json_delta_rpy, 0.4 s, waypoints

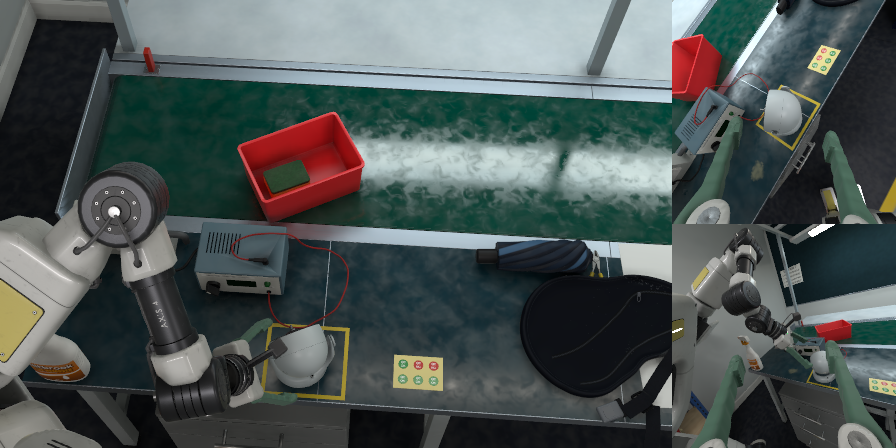R 406 -149 368, 20 98 -7, 97 -21 -12, 124. L 519 125 194, 56 11 -82, -33 -88 -34, 124. Camera 270 -341 1557, 33 39 -86, 76 -65 -1

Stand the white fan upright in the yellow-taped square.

{"right": {"position": {"x": 0.6, "y": 0.1, "z": -0.1}, "rotation": {"roll": -0.1, "pitch": 0.0, "yaw": 0.0}}, "left": {"position": {"x": -6.2, "y": -1.1, "z": 10.0}, "rotation": {"roll": 0.2, "pitch": 0.3, "yaw": 0.2}}}
